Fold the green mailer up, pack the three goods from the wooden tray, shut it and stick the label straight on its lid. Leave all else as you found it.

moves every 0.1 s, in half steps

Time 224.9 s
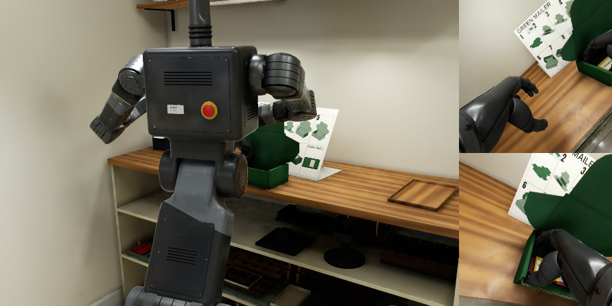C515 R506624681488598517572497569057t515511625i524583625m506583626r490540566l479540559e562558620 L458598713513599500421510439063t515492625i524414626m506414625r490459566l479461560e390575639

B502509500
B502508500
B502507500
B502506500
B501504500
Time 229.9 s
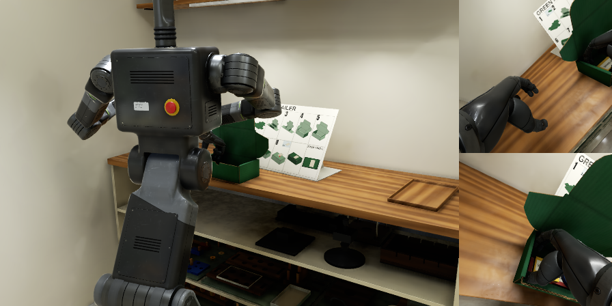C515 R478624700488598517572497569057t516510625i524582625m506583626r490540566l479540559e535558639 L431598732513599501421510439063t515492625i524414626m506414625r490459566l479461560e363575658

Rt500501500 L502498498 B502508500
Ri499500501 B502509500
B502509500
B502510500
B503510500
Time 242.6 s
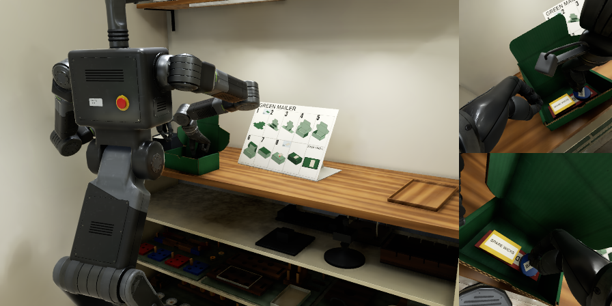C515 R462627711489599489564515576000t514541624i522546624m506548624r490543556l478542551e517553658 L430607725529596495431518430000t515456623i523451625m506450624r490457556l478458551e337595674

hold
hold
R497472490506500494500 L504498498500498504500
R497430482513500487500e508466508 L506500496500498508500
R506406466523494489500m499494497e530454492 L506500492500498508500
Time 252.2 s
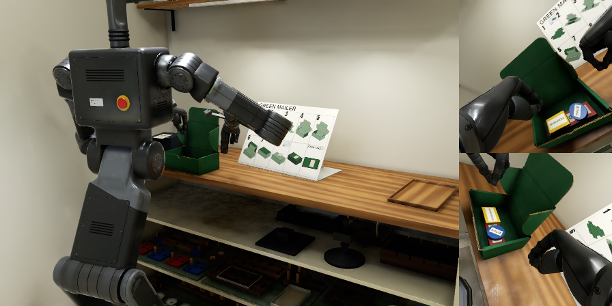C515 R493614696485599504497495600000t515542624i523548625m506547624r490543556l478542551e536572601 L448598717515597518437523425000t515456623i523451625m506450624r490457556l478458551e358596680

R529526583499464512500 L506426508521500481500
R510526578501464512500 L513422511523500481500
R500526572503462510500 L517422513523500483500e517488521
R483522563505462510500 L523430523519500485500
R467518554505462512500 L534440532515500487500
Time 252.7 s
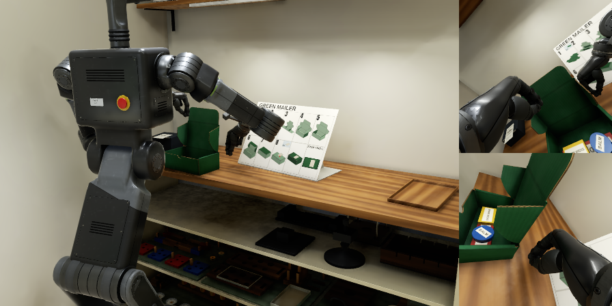C515 R497622717474597496463494593000t515542624i523548625m506547624r490543556l478542551e531573621 L453577721531588537443548433000t515456623i523451625m506450624r490457556l478458551e361594684

R448516545505462512500 L542452542511500487500
R436512538507462514500 L549458547511500489500e536476530
R445506525507472510500 L536470536510500493500e522474531
L517484517
hold
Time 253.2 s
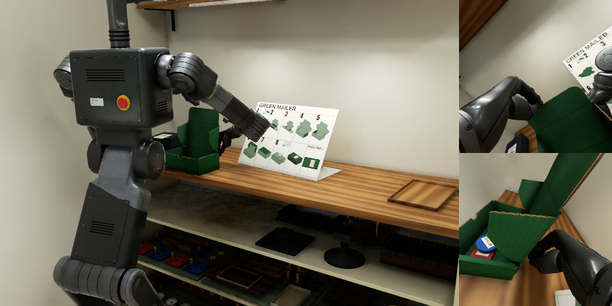C515 R486625725467594492442486580000t515542624i523548625m506547624r490543556l478542551e521576634 L462569731536582544447557437000t515456623i523451625m506450624r490457556l478458551e368589690

R498496496
R498498498500500500500
hold
R498498500
hold
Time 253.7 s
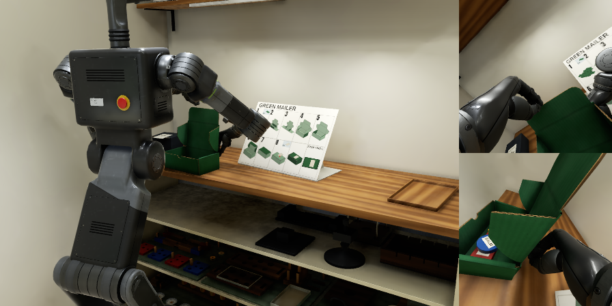C515 R486625725467594492442486580000t515542624i523548625m506547624r490543556l478542551e521576634 L462568731536582544447557437000t515456623i523451625m506450624r490457556l478458551e368589690

hold
R498498498 L494496496
R496498498
hold
L496498498
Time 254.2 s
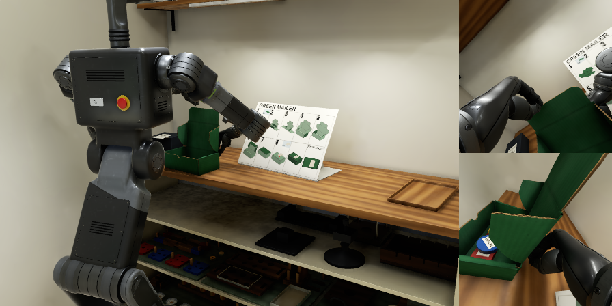C515 R486625725467594492442486580000t515542624i523548625m506547624r490543556l478542551e521576634 L462568730536582544447557437000t515456623i523451625m506450624r490457556l478458551e367589690

hold
hold
R496498498 L502502504i498507497
R492498498 L508504508t502494497i499500499m500499499r500501502l500501501
R490500499 L511506509500502498500t501511500i501487501m500487500r500501504l501501503
R490500499 L511506509t501521501i500479501m500483501r500502508l501502507
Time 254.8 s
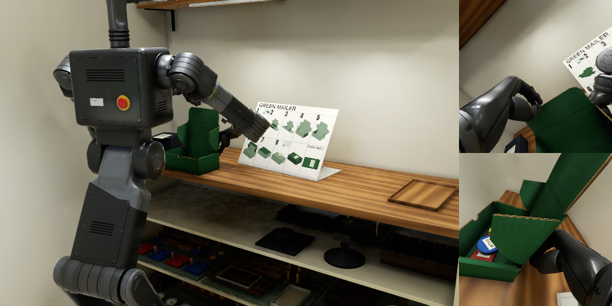C515 R484625725467594492442486580000t515542624i523548625m506547624r490543556l478542551e521576634 L464570732537582544447557438001t515459623i524444625m506443624r490458559l478459553e368589690

R490500497 L509508510t500524502i501483501m500480502r500501505l500501505
R488500497 L509512510500500500500i500486500l500501502
R490500495500502500500 L506520508m500493500r500500502l500500502
R490498495 L506530506
R490498497 L504536506r500500502
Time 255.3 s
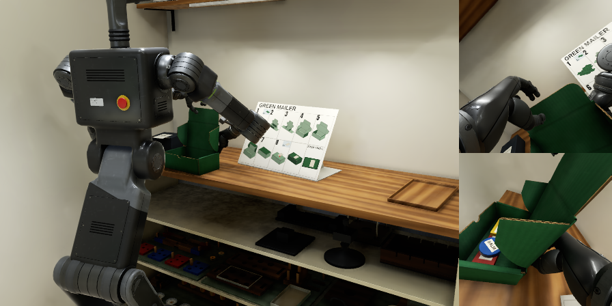C515 R482625724467594493442486581000t515542624i523548625m506547624r490543556l478542551e521577633 L466574734537582544447557437038t515480624i524426626m506427625r490459564l478460558e368590689

R490500499 L504536506l500500501
R492500498 L500524504r500501501
hold
L498498498
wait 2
L496496496498500500500t500495500i500506500m500505500
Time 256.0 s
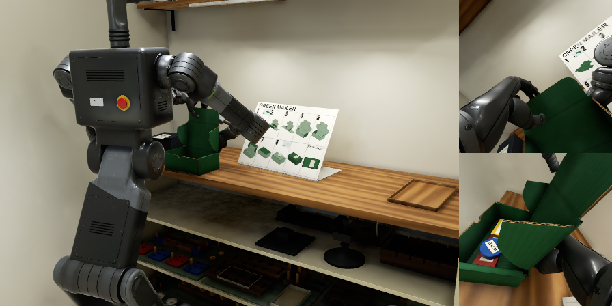C515 R481626724467594493442486581000t515542624i523548625m506547624r490543556l478542551e521578633 L467579735537582544447557438039t515480625i524426626m506426625r490460566l478460559e367592687

L494496494498500502500
L494496494498500502500t500495500i500506500m500505500
L494496494498500502500t500495500i500506500m500505500
L494496496496500502500t500496500i500506500m500505500
L494496496t500496500i500506500m500505500
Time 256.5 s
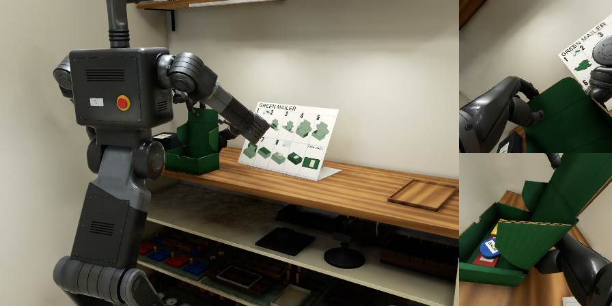C515 R481626724467594493442486581000t515542624i523548625m506547624r490543556l478542551e521578633 L466579734536584541446555436022t515472625i524436626m506435625r490460566l478460559e367591688

L494496494498500502500t500495500i500507500m500505500
L494496492498500502500t500495500i500507500m500505500
L494496494498500502500t500495500i500507500m500505500
Lt500495500i499501499m500505500
Lt500495500m500505500
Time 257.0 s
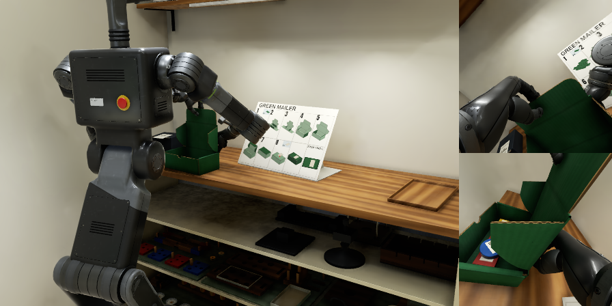C515 R481626724467594493442486581000t515542624i523548625m506547624r490543556l478542551e521577633 L465579733534585540445553435007t515465625i524443626m506443625r490460566l478460559e367591688

Lt500495500m500505500
Lt500495500m500505500
L496498496t500499499m500501499
L491498490504500498500t501488495i499505498m499506496r500500499l501500499
L487500487506500496500t502478490i498511496m499512493r500500497l501500498
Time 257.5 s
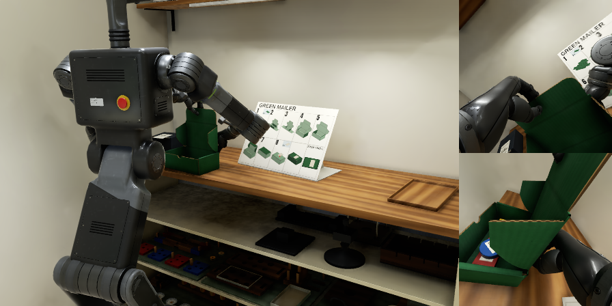C515 R481626724467594493442486581000t515542624i523548625m506547624r490543556l478542551e521577633 L464579733535584541445554436001t516460624i523443624m506445625r490460565l479460559e367591688

L485498485506500494500t503471486i498514494m499516491l501500497
L487498487504500496500t503474487r500500497
Lr500500497l500500498
Lt504475488r500500497l500500498
Lr500500497l500499498
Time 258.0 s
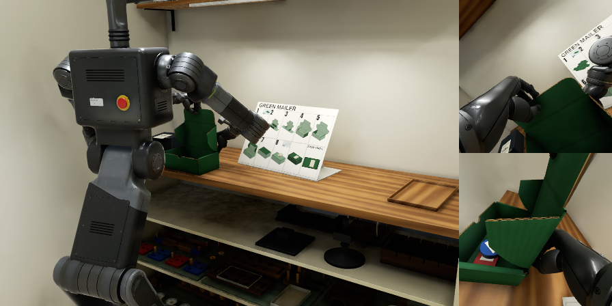C515 R481626724467594493442486581000t515542624i523548625m506547624r490543556l478542551e521578633 L462579731537582543446557437000t514459623i523445624m501446625r490460560l479460555e364593685

Lm504515491r500500497l501499498
Le494496506
L498496498502500498500r500499498l500499498e483482525
Le474468541
Le473458550
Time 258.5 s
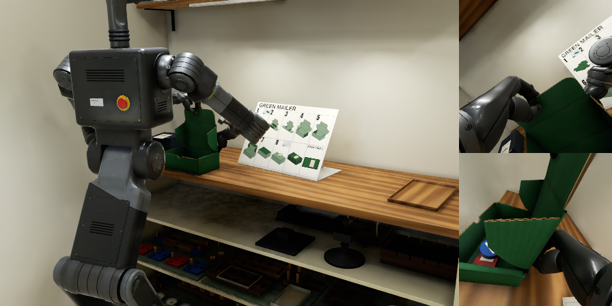C515 R481626724467594493442486581000t515542624i523548625m506547624r490543556l478542551e521578633 L463579731537582544447557438000t515458623i524445624m505446625r491459558l479459552e361590690

L496498498t503475488r499499499l500499499e474456545
L487502489510500491500e463482514
L477508475521500481500e450518473
L472514469529500474500r500498499e445542443
L477516473533500472500e450546431
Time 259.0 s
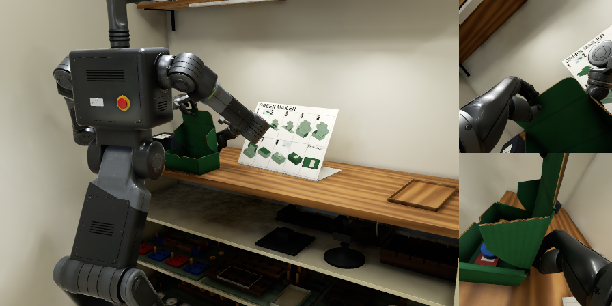C515 R481626724467594493442486581000t515542624i523548625m506547624r490543556l478542551e521578633 L459580727547570554455572447000t515458623i524445624m505446625r490458556l478458551e351588690

L479518477535500472500e458546422
L481522479533500472500e465546416
L483526481533500472500e477544413
L485534485533498472500t502477489i497514494e484534427
L489544489533498474500e491520450
